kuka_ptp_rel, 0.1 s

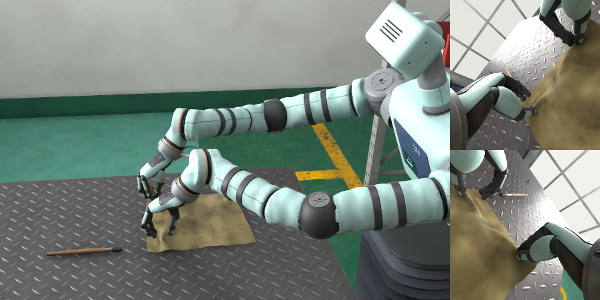R joints 80 41 -35 70 71 -82 43, 750 -172 37, -1 -1 -100, 97 26 -1, 0, tips 12 32 106, 16 44 106, 4 42 106. L joints 99 20 -62 53 68 -80 76, 737 -30 32, -1 -1 -100, -100 9 1, 23, tips 13 -22 104, 18 -57 106, 4 -58 105. Torso joints 78. Camera 814 1208 913, -15 -87 -47, -99 16 3

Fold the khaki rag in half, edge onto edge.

R: PTP_REL {A1 -0.06, A2 -0.50, A3 -0.14, A4 -1.03, A5 -0.55, A6 0.95, A7 -0.74}
L: PTP_REL {A1 -0.23, A2 -0.60, A3 -0.13, A4 -1.43, A5 -0.55, A6 1.26, A7 -0.90}
L: GRIP(30.0)
L: SET_index({index_x 0.1, index_y -1.8, index_z -0.3})
